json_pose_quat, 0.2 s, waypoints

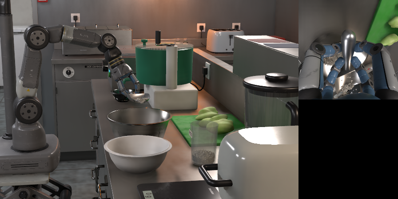R 432 -3 1031, 43 -26 -87, 63 -60 49, 23, tips 0 -21 122, 21 0 122, 0 15 122, -18 0 122. Camera 212 -1912 1456, 14 96 -23, 99 -15 0
{"arm": {"position": [0.432, -0.003, 1.031], "rotation": [0.214, 0.882, 0.393, 0.148], "gripper": 0.023, "thumb": [0.000, -0.021, 0.122], "index": [0.021, 0.000, 0.122], "middle": [0.000, 0.015, 0.122], "ring": [-0.018, 0.000, 0.122]}}

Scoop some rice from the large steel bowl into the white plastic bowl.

{"arm": {"rotation": [0.215, 0.882, 0.394, 0.147], "gripper": 0.008, "thumb": [-0.001, -0.006, 0.114], "index": [0.005, 0.002, 0.115], "middle": [-0.006, -0.004, 0.111], "ring": [0.002, 0.001, 0.111]}}
